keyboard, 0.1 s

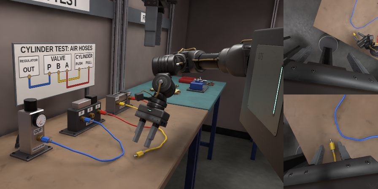R 21 349 794, -33 87 -36, -74 0 67, 42. L 26 6 551, 0 100 0, 16 0 99, 110. Camera 403, 1 23 97, 100 -6 0

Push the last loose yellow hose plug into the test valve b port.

-
